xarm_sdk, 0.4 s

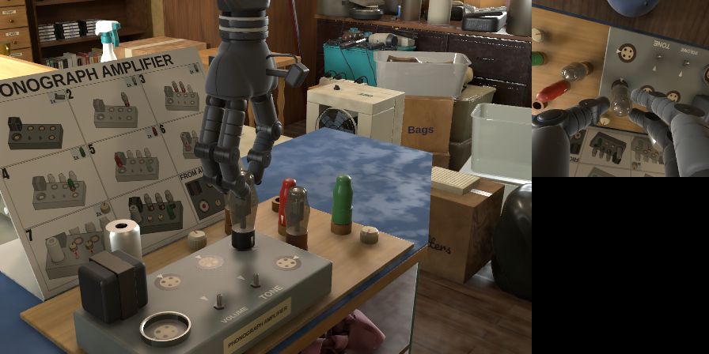R 720 -52 158, 0 3 -100, -6 100 3, 28, tips 0 -26 176, 15 24 178, -15 23 178. Camera 244 540 458, 55 -75 -37, -80 -60 0
arm.set_servo_cartesian([719.6, -51.7, 157.6, 178.4, -0.2, -176.3])
arm.set_gripper_position(154)
arm.move_thumb(0.0, -26.4, 176.0)
arm.move_index(15.2, 24.3, 178.1)
arm.move_middle(-15.2, 23.0, 177.9)

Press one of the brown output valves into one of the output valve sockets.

arm.set_servo_cartesian([720.4, -52.1, 164.0, 178.5, -0.2, -176.3])
arm.set_gripper_position(182)
arm.move_thumb(0.0, -27.7, 176.0)
arm.move_index(15.2, 26.6, 178.1)
arm.move_middle(-15.2, 27.0, 177.9)
